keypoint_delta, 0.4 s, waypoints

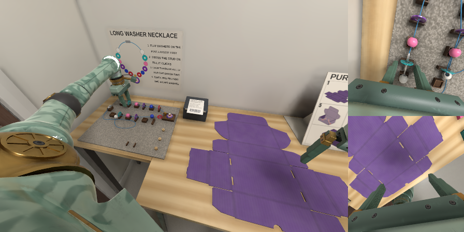R 366 278 120, 0 100 0, 79 0 -62, 110. L -274 428 595, 10 99 -2, -23 0 -97, 41. Base. Head 38 42. Camera 453, 0 67 74, 100 0 0

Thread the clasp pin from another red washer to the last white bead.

R500501501 L500500500509500539491500461 B500500500
